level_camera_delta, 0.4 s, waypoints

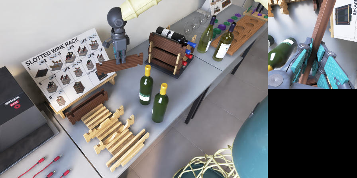R -71 615 707, 0 100 0, -34 0 94, 12. Base. Camera 1708, 0 77 63, 100 0 0

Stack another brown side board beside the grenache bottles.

R603464602500530499488 B500500500
